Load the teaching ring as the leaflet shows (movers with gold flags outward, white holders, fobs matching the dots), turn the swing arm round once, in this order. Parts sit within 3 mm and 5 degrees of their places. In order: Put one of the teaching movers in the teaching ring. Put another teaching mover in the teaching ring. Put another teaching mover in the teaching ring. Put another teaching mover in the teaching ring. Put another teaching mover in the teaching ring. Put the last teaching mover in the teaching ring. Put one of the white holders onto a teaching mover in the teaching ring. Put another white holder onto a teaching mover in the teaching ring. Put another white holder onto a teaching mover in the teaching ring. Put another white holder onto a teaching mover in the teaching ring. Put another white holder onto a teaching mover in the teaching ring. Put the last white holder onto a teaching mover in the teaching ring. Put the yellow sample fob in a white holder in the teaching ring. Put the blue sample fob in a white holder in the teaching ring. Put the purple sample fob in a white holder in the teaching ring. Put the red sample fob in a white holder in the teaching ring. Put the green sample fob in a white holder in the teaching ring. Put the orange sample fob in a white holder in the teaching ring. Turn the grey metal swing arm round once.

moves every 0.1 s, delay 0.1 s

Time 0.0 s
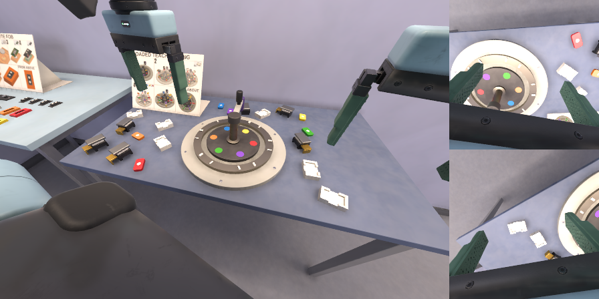C544 R552537284500600500414500551110e603500228 L466536325500600500413500550110e395494298 E531544

hold
B503501501
B509505505
B518510510
B528515514
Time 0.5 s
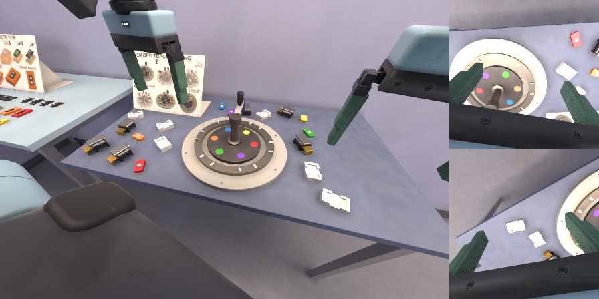C544 R552537284500600501414500551110e603500229 L466535326500600500413500550110e395494299 E531544

B536520518
B543524521
B548527525
B553530527
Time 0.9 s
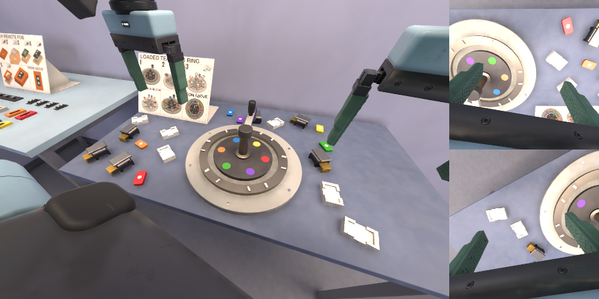C544 R552537284500600500414500551110e603500224 L466536325500600500413500550110e395494296 E531544

B556532529
B557533529
B557533530
B556532529
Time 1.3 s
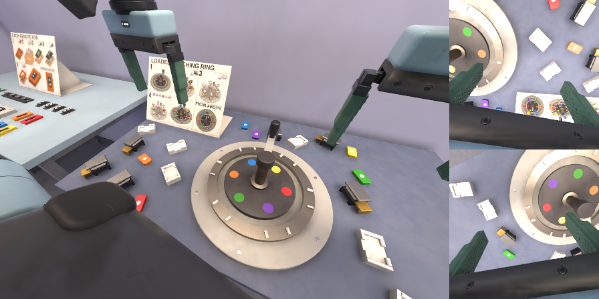C544 R552537284500600500414500551110e603500228 L466536325500600500413500550110e395494298 E531544

B554531528
B550528526
B544525523
B537521519
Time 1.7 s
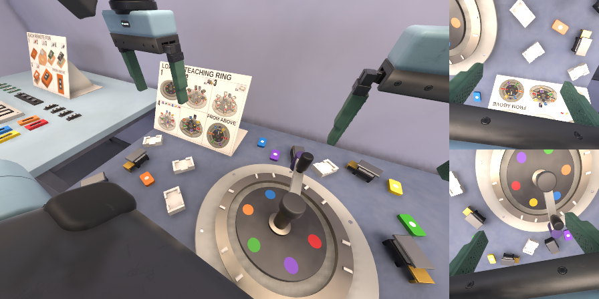C544 R552537284500600500414500551110e603500228 L466536325500600499413501550110e395494297 E531544

B530517515
B522512511
B513507507
hold
